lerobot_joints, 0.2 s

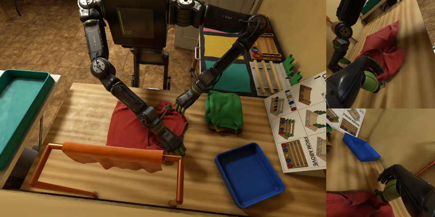R joints 65 -14 -88 40 53 -17 17, 589 247 58, 25 31 -92, 58 71 40, 26, tips 15 26 124, 21 67 125, 4 68 125, -12 68 121, -28 70 110. L joints 89 80 -121 123 83 -28 -18, 347 256 54, 0 0 -100, -54 84 0, 20, tips 15 -30 124, 21 -65 125, 4 -66 125, -13 -62 122, -28 -64 110. Torso joints 439. Base. Camera 820 196 812, -51 -5 -86, -9 100 0
{"right_j1.pos": 65.1, "right_j2.pos": -13.6, "right_j3.pos": -87.7, "right_j4.pos": 40.3, "right_j5.pos": 53.0, "right_j6.pos": -16.8, "right_j7.pos": 16.7, "right_grip.pos": 27, "right_thumb_x.pos": 15.1, "right_thumb_y.pos": 25.9, "right_thumb_z.pos": 124.1, "right_index_x.pos": 21.0, "right_index_y.pos": 67.0, "right_index_z.pos": 125.2, "right_middle_x.pos": 4.1, "right_middle_y.pos": 67.5, "right_middle_z.pos": 125.1, "right_ring_x.pos": -12.5, "right_ring_y.pos": 67.9, "right_ring_z.pos": 121.4, "right_little_x.pos": -27.6, "right_little_y.pos": 69.5, "right_little_z.pos": 109.5, "left_j1.pos": 89.0, "left_j2.pos": 80.0, "left_j3.pos": -120.8, "left_j4.pos": 123.3, "left_j5.pos": 82.8, "left_j6.pos": -27.7, "left_j7.pos": -18.1, "left_grip.pos": 21, "left_thumb_x.pos": 15.4, "left_thumb_y.pos": -30.3, "left_thumb_z.pos": 123.7, "left_index_x.pos": 20.9, "left_index_y.pos": -65.2, "left_index_z.pos": 125.2, "left_middle_x.pos": 4.2, "left_middle_y.pos": -66.1, "left_middle_z.pos": 125.1, "left_ring_x.pos": -12.9, "left_ring_y.pos": -62.4, "left_ring_z.pos": 122.0, "left_little_x.pos": -27.7, "left_little_y.pos": -64.4, "left_little_z.pos": 109.6, "t1.pos": 438.5, "forward.pos": 0.0, "left.pos": 0.0, "turn_left.pos": 0.0}

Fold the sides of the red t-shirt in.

{"right_j1.pos": 65.9, "right_j2.pos": -12.1, "right_j3.pos": -85.0, "right_j4.pos": 45.4, "right_j5.pos": 46.5, "right_j6.pos": -21.1, "right_j7.pos": 22.4, "right_grip.pos": 28, "right_thumb_x.pos": 15.3, "right_thumb_y.pos": 25.5, "right_thumb_z.pos": 124.3, "right_index_x.pos": 21.1, "right_index_y.pos": 67.0, "right_index_z.pos": 125.2, "right_middle_x.pos": 4.1, "right_middle_y.pos": 67.3, "right_middle_z.pos": 125.1, "right_ring_x.pos": -12.4, "right_ring_y.pos": 67.3, "right_ring_z.pos": 121.3, "right_little_x.pos": -28.0, "right_little_y.pos": 69.2, "right_little_z.pos": 109.4, "left_j1.pos": 91.3, "left_j2.pos": 82.2, "left_j3.pos": -118.6, "left_j4.pos": 125.2, "left_j5.pos": 85.9, "left_j6.pos": -31.9, "left_j7.pos": -19.4, "left_grip.pos": 27, "left_thumb_x.pos": 14.7, "left_thumb_y.pos": -25.8, "left_thumb_z.pos": 124.0, "left_index_x.pos": 20.9, "left_index_y.pos": -67.0, "left_index_z.pos": 125.2, "left_middle_x.pos": 4.2, "left_middle_y.pos": -67.5, "left_middle_z.pos": 125.1, "left_ring_x.pos": -12.8, "left_ring_y.pos": -67.7, "left_ring_z.pos": 122.0, "left_little_x.pos": -27.7, "left_little_y.pos": -69.8, "left_little_z.pos": 109.6, "t1.pos": 438.5, "forward.pos": -0.1, "left.pos": 0.0, "turn_left.pos": 0.0}
